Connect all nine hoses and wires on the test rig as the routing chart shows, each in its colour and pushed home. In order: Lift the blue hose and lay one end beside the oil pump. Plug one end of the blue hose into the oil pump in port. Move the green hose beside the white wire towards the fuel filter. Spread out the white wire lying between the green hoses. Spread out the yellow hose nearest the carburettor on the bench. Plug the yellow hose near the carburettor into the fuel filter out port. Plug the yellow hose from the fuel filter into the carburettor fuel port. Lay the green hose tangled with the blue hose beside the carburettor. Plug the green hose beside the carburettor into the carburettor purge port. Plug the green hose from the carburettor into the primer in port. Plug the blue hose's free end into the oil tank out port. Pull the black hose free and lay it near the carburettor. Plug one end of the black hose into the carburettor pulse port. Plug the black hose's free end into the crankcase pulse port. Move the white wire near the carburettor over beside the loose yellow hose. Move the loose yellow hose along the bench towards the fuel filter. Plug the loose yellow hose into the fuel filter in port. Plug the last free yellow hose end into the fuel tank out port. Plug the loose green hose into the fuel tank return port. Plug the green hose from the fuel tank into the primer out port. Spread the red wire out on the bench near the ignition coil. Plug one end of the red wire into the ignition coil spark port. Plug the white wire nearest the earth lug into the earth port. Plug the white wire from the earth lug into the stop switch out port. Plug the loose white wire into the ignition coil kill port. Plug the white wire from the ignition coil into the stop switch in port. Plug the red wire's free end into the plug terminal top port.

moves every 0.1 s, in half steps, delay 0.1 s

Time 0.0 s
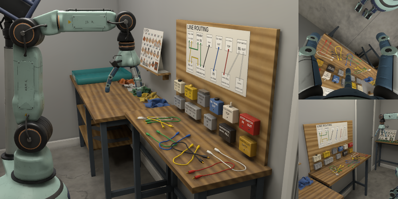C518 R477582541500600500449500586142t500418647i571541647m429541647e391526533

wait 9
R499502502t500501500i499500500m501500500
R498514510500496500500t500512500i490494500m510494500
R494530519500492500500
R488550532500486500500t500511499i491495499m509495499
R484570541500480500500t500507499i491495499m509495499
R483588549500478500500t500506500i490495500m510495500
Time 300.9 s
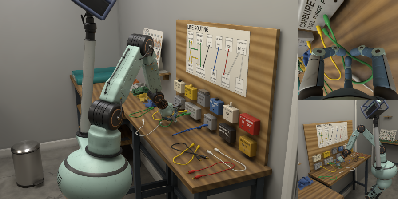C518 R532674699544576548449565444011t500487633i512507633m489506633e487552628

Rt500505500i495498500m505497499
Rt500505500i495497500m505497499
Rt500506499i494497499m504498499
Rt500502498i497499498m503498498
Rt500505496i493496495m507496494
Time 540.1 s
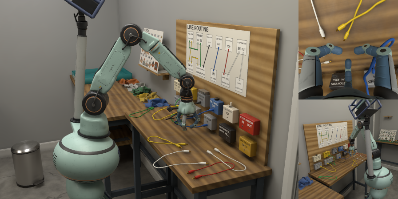C518 R542659626500600500530500595032t500476632i521512633m479512633e477539629

R500500500500496500500
R500500500
hold
hold
R496512499500496500500
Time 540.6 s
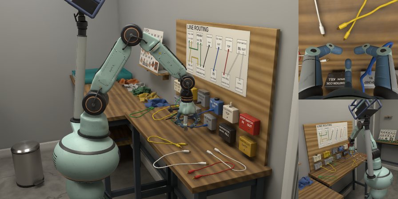C518 R543660626500600500524500597032t500476632i521512633m479512633e477539629

R490528498500492500500
R489544495500486500500
R485556492500482500500
R483560492500482500500
R485556494500484500500
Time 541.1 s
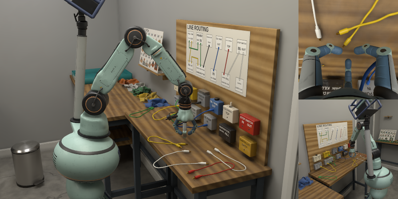C518 R540670625500600500512500599032t500476632i521512633m479512633e481542629

R490544498
R496534501498496500500
R498526501
R500520500
R500512500
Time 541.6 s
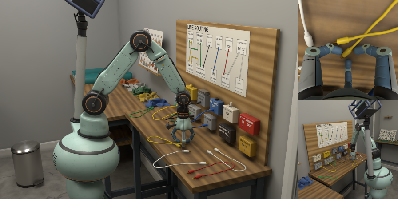C518 R538680624500600499506501600032t500476632i521512633m479512633e488547629

R500504500
hold
Rt500506501i495497500m505497500
Rt500512501i490494500m510494500
Rt500503500i497498499m503498499
Rt500502498i496498497m504498497
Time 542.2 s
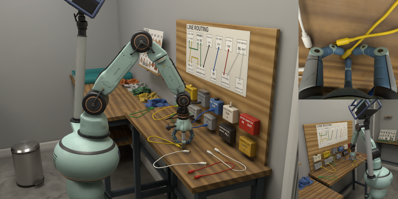C518 R538681624500600499506501600019t500483633i515509633m484509633e489547629

Rt500505496i491495494m508495494
Rt500508496i489494494m510494494
Rt500505498i493496497m507496497
Rt500505498i495496497
Ri495496497m504496498
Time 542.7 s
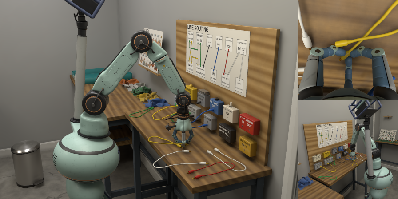C518 R538681624500600499506501600011t500484631i510507630m491507630e489547629

Rt500506497i494495496m504496497
Rm505496497
Rt500507497i493495496
R500498500m505495496
R500488500i493494495
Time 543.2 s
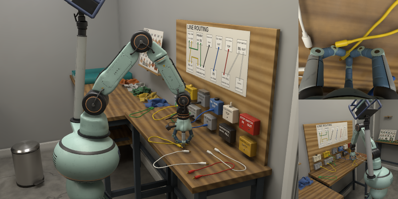C518 R538681624500600499506501600010t500485632i510507631m492507630e488547629

R500474500500502500500
R496464501t500508496i492494494m505494495
R491458502500504500500
R481448504500508500500m506494495
R472440506500510500500i492493494
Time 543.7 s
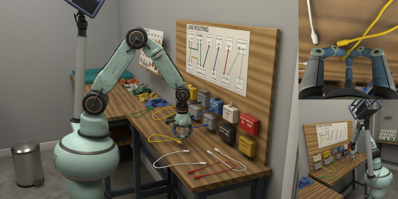C518 R537673624500600499509501600009t500486632i510508632m492508631e483543629

R469436509500508500500t500508495i491493493m507493494
R471432511500506498500
R474430512501502496500
R476430513499498496500
R476430515499494496500
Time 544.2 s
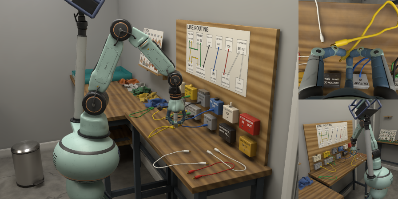C518 R530656627503600499514500599008t500486632i509508632m493508630e465533630

R477432517499492496500
R477430517499492496500
R480430516501492496500
R482430516501492494500
R484428517499490494500
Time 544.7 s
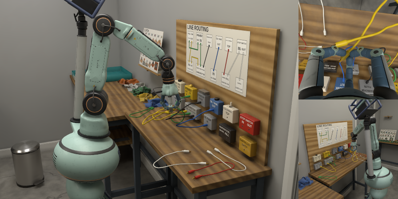C518 R523635632509600499507500600008t500486632i509507632m493508630e445527631

R485430519499490494500
R489430520501492496500
R489430520501492496500
R489430520501490496500
R490430524501490496500
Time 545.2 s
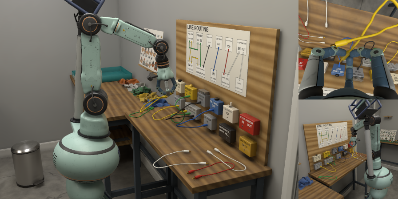C518 R519615637515599500498500600008t500486632i509507632m493508630e429526629

R491430527501490496500
R491430527499490496500
R493430527501490496500
R493430529501492496500
R493430529501492496500
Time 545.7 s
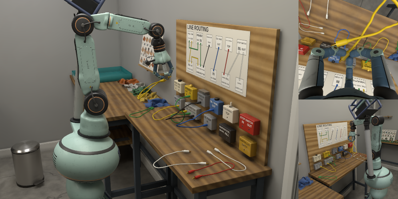C518 R517596644519598502489500599008t500486632i509507632m493508630e421526627

R493430527501490496500
R493430527501490496500
R493430527501490496500
R494432525503490497500
R494434525503490497500
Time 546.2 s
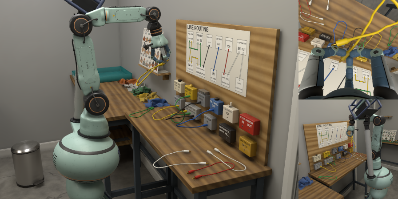C518 R515577652523597504480501598008t500486632i509507632m493508630e419526624

R494440523501492496500
R495452519500494498500
R497470512502496499500
R501486506
R500496502500498500500
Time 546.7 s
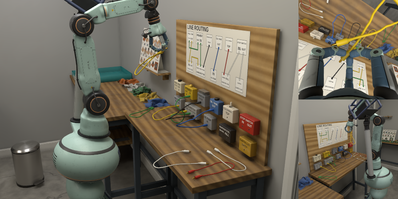C518 R514564657525597506475500597008t500486632i509507632m493508630e420526622

R500500500
hold
hold
hold
R500500500500500498500
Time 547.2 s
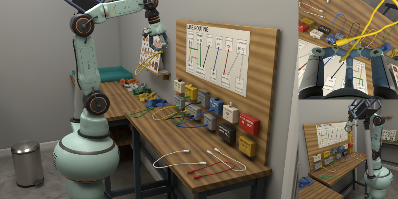C518 R514564657525597507474500597008t500486632i509507632m493508630e420526623

R503492505503498488500
R506484508508494477500
R507478512510492465500
R508478516514490458500
R510476519515488454500
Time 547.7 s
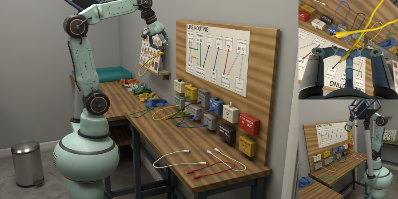C518 R516561659540591512471500596008t500486631i509507632m493508630e414527619

R512472517518488453500
R512472517517488455500
R514474518519488455500
R514474520521488456500
R512474519521488456500
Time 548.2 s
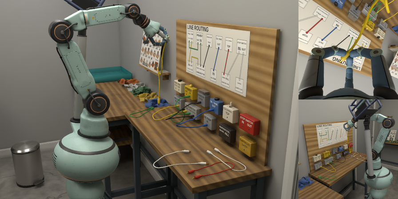C518 R521552665572561533459500591008t500486631i508507632m493508630e398532613

R509478514517490463500
R506484508512494474500
R503492503507498487500
hold
hold
